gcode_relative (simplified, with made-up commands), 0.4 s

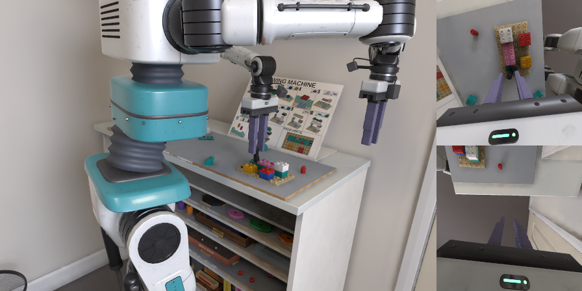R 576 -242 154, -1 0 -100, 99 17 0, 26. L 381 15 73, 0 0 -100, -97 -24 0, 32. Base. Camera -243 -771 395, 50 81 -30, 86 -51 5

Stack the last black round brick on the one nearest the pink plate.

T2 G91 G1 X-0.4 Y0.1 Z6.2 A0.0 B0.0 C0.0 S32.4
